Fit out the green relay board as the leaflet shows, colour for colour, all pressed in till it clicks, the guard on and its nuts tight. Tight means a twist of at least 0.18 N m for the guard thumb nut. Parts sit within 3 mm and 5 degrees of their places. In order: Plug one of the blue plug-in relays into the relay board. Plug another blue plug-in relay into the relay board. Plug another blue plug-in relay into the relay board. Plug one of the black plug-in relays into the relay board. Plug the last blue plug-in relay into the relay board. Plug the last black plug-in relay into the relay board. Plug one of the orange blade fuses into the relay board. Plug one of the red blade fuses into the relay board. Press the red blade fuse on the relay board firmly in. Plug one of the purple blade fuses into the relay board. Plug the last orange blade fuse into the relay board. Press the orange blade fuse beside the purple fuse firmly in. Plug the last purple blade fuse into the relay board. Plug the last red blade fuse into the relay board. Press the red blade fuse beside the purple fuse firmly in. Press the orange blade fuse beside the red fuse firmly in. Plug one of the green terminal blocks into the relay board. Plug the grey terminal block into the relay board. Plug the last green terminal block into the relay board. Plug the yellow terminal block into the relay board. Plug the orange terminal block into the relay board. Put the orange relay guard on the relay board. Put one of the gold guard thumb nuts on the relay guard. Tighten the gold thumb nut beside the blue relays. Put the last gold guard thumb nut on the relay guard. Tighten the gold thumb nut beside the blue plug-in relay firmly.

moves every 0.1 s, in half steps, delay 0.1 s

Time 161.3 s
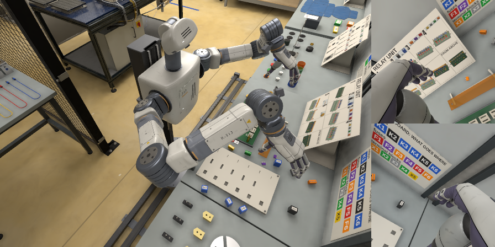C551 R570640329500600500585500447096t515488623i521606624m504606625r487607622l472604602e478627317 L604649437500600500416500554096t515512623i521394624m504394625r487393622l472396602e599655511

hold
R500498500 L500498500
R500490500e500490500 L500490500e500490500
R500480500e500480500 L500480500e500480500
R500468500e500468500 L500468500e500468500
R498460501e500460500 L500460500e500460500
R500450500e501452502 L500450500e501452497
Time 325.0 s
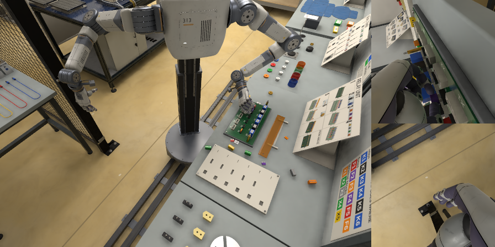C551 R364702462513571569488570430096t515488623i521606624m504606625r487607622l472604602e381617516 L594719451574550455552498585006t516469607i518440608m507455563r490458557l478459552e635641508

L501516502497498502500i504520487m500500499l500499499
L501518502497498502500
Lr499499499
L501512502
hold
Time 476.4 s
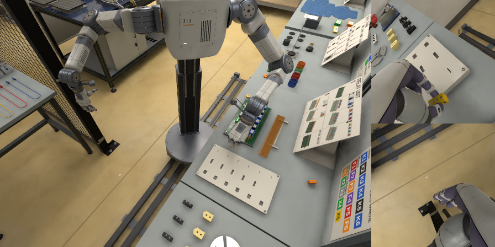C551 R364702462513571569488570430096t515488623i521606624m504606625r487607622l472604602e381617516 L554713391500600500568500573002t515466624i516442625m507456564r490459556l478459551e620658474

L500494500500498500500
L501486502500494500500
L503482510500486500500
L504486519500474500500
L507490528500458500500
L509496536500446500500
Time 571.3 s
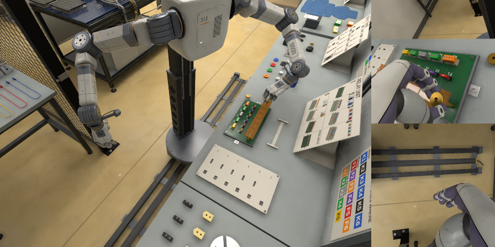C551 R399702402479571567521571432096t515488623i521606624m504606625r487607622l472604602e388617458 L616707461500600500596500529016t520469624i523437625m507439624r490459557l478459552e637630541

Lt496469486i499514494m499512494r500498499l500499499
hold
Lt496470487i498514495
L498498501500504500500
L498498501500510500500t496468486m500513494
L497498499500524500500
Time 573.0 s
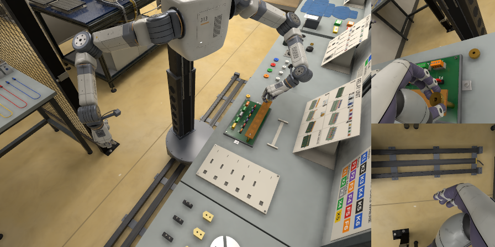C551 R399702402479571567521570432096t515488623i521606624m504606625r487607622l472604602e388617458 L616707462500600500600500497016t519469624i523436625m505439625r490457556l478458551e638632533

Lt500503500i499496500m500496500
Lt498510500i500489500m500488500r500501502l500501501
Lt497512500m501486500r500503503l501502505
Lt497509500m501491500r500501505l500501503
Lt498503500m501497500r500501503l501502505
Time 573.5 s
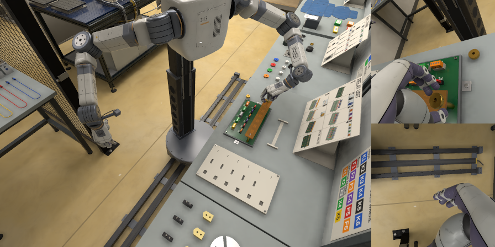C551 R399702402479571567521570432096t515488623i521606624m504606625r487607622l472604602e388617458 L616707462500600500600500497037t518479624i523426625m505427625r490458558l478459553e638632533

Lr500500502l500501504
Lt499499500r500500502
Lr500500502l500500502
Lr500500502
Lr500500502l501500501
Lr500500502
Lr500500502
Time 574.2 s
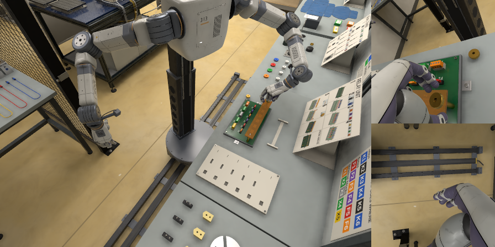C551 R399702402479571567521570432096t515488623i521606624m504606625r487607622l472604602e388617458 L616707462500600500600500497043t515482624i523425625m506424625r490459564l479461559e638632533

Lt500495500i500504500m500504500r500501502
hold
Li500504500m500505500
L501500502t500496500i500504500m500504500
Li500504500m500504500
Lt499497500i500504500m500504500
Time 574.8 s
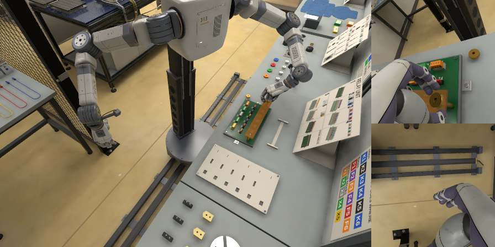C551 R399702402479571567521570432096t515488623i521606624m504606625r487607622l472604602e388617458 L616707462500600500600500497032t516477624i523430625m506430625r490460566l479461559e638632533

Lt499496500i500504500m500504500
Li500504500m500504500
Lt500496500i500504500m500505500
Lt500496500i500504500m501500500
Lt501494499i500502500m500503499
L500500500t502480494i499508497m499509496r500499498l500500498
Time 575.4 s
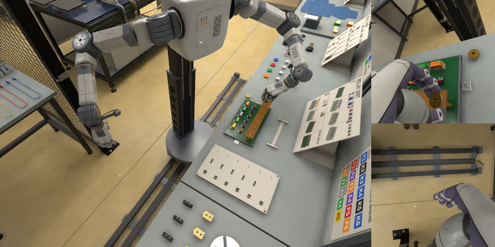C551 R399702402479571567521570432096t515488623i521606624m504606625r487607622l472604602e388617458 L616707462500600500600500497021t515472625i524436626m507435625r490460566l479461559e638632533

Lt504469487i498515494m499516493r500500497
Lt502475491i498512496m499512495l501500497
Lt502475491i498512496m500513495r500500497
L499500498500506500500r500500497l501499498
L499500498500516500500r500500497l500500498
L499500498500534500500t502475490r500500497l500500498
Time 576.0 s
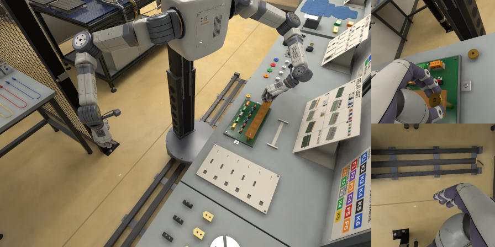C551 R399702402479571567521570432096t515488623i521606624m504606625r487607622l472604602e388617458 L616707462500600500600500495017t516470624i524438625m506436625r491460562l479460556e638632533

L499500498500548500500t502471488i498513495m499515493l500500498
L499500498500558500500t501468486i497515495m499516493r499499497l500499498
L498498501500558500500t499465484i497517494m499517492l500499498
L498498501500544500500
L499500503502528499500t497465484i498518493m499515493r500499499l500499499
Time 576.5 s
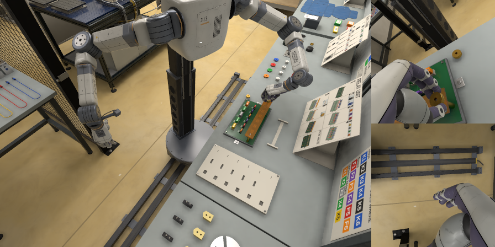C551 R399702402479571567521570432096t515488623i521606624m504606625r487607622l472604602e388617458 L616707461500600500591500458016t520469624i523437625m506439624r490459558l479459552e638634524

Ll500499499
hold
Lt494466483r500499499
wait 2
Lt496482494i498509497m501508497
Lt501500500i500499500m500501500
Lt500502500i500497500m500498500
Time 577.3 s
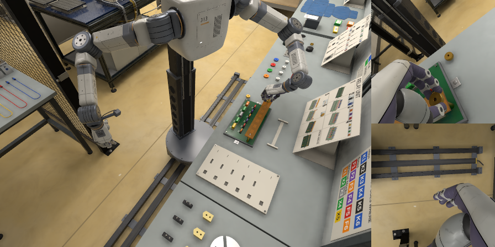C551 R399702402479571567521570432096t515488623i521606624m504606625r487607622l472604602e388617458 L616707462500600500585500447015t520468624i525438625m504439625r490458556l478458551e638634521

Lt500504500i500496500m500496500
Lt498509500i500490500m500489500r500501502l500501501
Lt495513500i499489500m501486500r500501504l501503503
Lt495509500m501491500l500502505
Lt496503500i499497500m502497500r500501506l500501503
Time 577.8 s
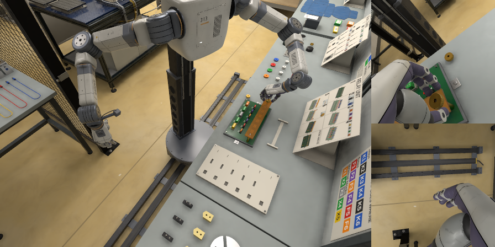C551 R399702402479571567521570432096t515488623i521606624m504606625r487607622l472604602e388617458 L616707462500600500585500447036t520479624i525428625m505428625r490459558l478460552e638634521

Ll500500502
Lr500500504l501500502
Lr500500502
Lr500500502l500500502
Lt499500500l500500502
Li499500500
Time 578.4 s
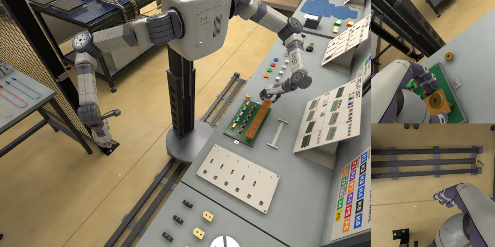C551 R399702402479571567521570432096t515488623i521606624m504606625r487607622l472604602e388617458 L616707462500600500585500447042t515482624i524425625m506425625r490460566l478461558e638634521

hold
L500498500i500499500l500500501
L500490500t500494499i500502500m500502500r500500499l501500500
L497480504t500498500r499500500
L488476516500492500500t501492499i500503500m500503499r500500499l500500499
L476480534500482500500t500501500i500499500m500499500r500500501l500500501
L457494563500466500500t500502501i500500501m500500501l500500501e504478580
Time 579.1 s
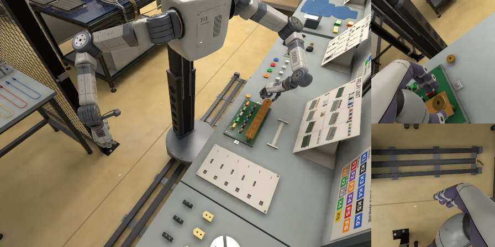C551 R399702402479571567521570432096t515488623i521606624m504606625r487607622l472604602e388617458 L615704463500600500586500449036t515478624i524427625m506427625r490460565l479461559e638633523

L441510583498454501500m500499501e498472604
L431534598498448501500
L433554597499450503500
L445568579501458502500
L463566553500470500500
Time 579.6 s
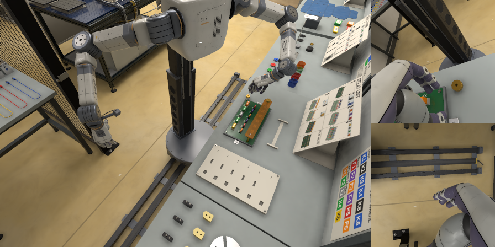C551 R399702402479571567522570432096t515488623i521606624m504606625r487607622l472604602e388617458 L601708482500600500598500482038t515480625i524427626m506426625r490460566l479461560e637627546

L481548527500484500500
L492528511
hold
L498504501
hold
